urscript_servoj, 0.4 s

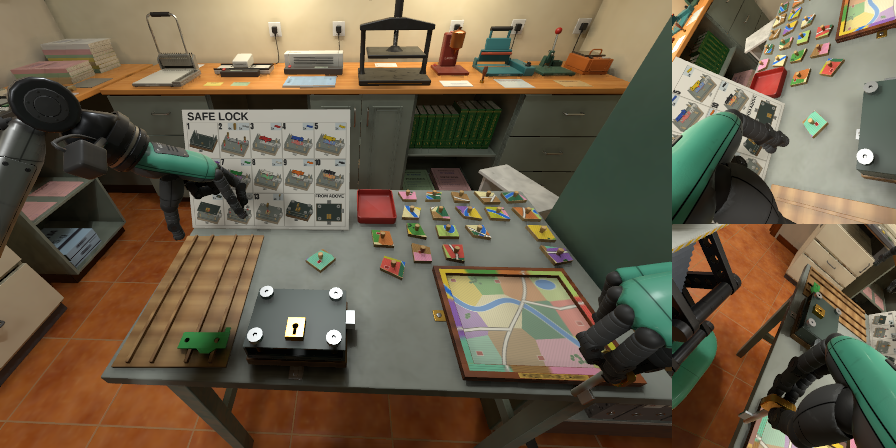R joints -2 63 28 133 111 -98 -50, 296 -262 1002, 0 0 -100, -3 100 0, 2, tips 14 38 124, 23 55 126, 6 56 125, -10 43 56, -22 42 51. L joints 37 47 -3 116 75 -97 -14, 462 249 1020, 0 0 -100, -67 74 0, 83, tips 15 2 125, 23 -95 127, 6 -96 125, -10 -40 66, -21 -39 59. Torso joints 245. Base. Head 6 34. Camera 142 10 1306, 75 9 -65, 11 -99 -1
servoj([-0.0436, 1.0966, 0.4829, 2.3127, 1.9450, -1.7131, -0.8707]) # right
rq_move(249) # right
set_thumb([0.014, 0.038, 0.124]) # right
set_index([0.023, 0.055, 0.126]) # right
set_middle([0.006, 0.056, 0.125]) # right
set_ring([-0.010, 0.043, 0.056]) # right
set_little([-0.022, 0.042, 0.051]) # right
servoj([0.6390, 0.8151, -0.0489, 2.0280, 1.3036, -1.6955, -0.2507]) # left
rq_move(35) # left
set_thumb([0.015, 0.002, 0.125]) # left
set_index([0.023, -0.095, 0.127]) # left
set_middle([0.006, -0.096, 0.125]) # left
set_ring([-0.010, -0.040, 0.066]) # left
set_little([-0.021, -0.039, 0.059]) # left
set_torso([0.245])
set_base([0.000, 0.000, 0.0000])
set_head([0.1095, 0.5909])

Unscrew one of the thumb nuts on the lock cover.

rq_move(255) # right
set_thumb([0.017, 0.061, 0.115]) # right
set_index([0.021, 0.042, 0.120]) # right
set_middle([0.005, 0.046, 0.119]) # right
set_ring([-0.010, 0.043, 0.055]) # right
set_little([-0.021, 0.041, 0.051]) # right
servoj([0.6653, 0.7798, -0.1056, 1.9340, 1.4223, -1.7227, -0.5337]) # left
rq_move(84) # left
set_thumb([0.015, -0.017, 0.125]) # left
set_index([0.024, -0.094, 0.127]) # left
set_middle([0.006, -0.086, 0.125]) # left
set_ring([-0.010, -0.040, 0.064]) # left
set_little([-0.021, -0.039, 0.057]) # left
set_base([0.000, 0.000, 0.0001])
